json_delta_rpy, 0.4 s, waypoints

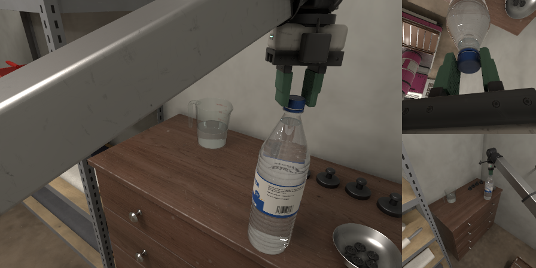R 1001 -318 318, -7 -5 -100, 58 -81 0, 30. Camera 603 -418 453, 72 50 -47, 58 -81 2

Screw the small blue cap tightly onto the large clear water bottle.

{"arm": {"position": {"x": 1.0, "y": 0.4, "z": 1.1}, "rotation": {"roll": 0.7, "pitch": 0.3, "yaw": -0.5}, "grip": 0.47}}
